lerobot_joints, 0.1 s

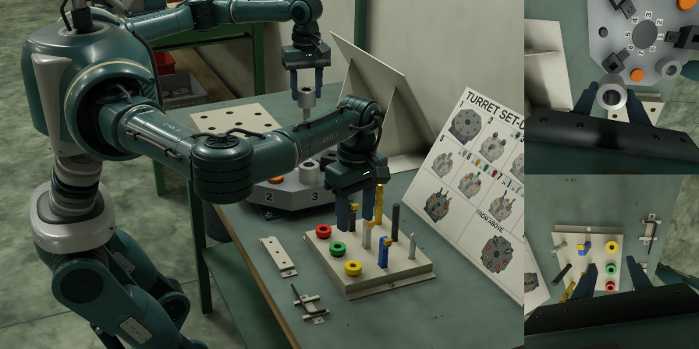R joints 97 74 -99 102 91 -87 103, 430 -401 152, 0 0 -100, -97 -25 0, 50. L joints 94 19 -86 73 92 -97 -45, 537 78 213, 0 1 -100, -99 17 1, 48. Torso joints 409. Base. Camera -49 -1307 798, 28 84 -47, 94 -34 -4
{"right_j1.pos": 97.1, "right_j2.pos": 73.9, "right_j3.pos": -99.1, "right_j4.pos": 101.7, "right_j5.pos": 91.2, "right_j6.pos": -87.4, "right_j7.pos": 103.1, "right_grip.pos": 46, "left_j1.pos": 93.9, "left_j2.pos": 18.6, "left_j3.pos": -85.5, "left_j4.pos": 73.1, "left_j5.pos": 91.9, "left_j6.pos": -97.0, "left_j7.pos": -44.9, "left_grip.pos": 43, "t1.pos": 409.2, "forward.pos": 0.0, "left.pos": 0.0, "turn_left.pos": 0.0}

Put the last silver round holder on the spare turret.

{"right_j1.pos": 97.1, "right_j2.pos": 74.0, "right_j3.pos": -99.1, "right_j4.pos": 101.8, "right_j5.pos": 91.3, "right_j6.pos": -87.4, "right_j7.pos": 103.0, "right_grip.pos": 46, "left_j1.pos": 92.7, "left_j2.pos": 7.6, "left_j3.pos": -85.5, "left_j4.pos": 61.1, "left_j5.pos": 90.1, "left_j6.pos": -95.5, "left_j7.pos": -40.1, "left_grip.pos": 33, "t1.pos": 409.0, "forward.pos": -0.2, "left.pos": 0.0, "turn_left.pos": 0.0}
